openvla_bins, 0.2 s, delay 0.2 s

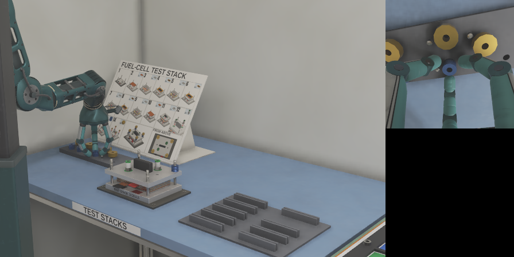R -310 70 1992, 0 96 28, 16 27 -95, 30, tips 0 -23 152, 20 11 152, -20 11 152. Base. Camera 641, 0 -96 -27

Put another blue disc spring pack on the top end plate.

128 128 128 128 128 128 35 128 131 128 125 127 128 130 126 128 128 128 128
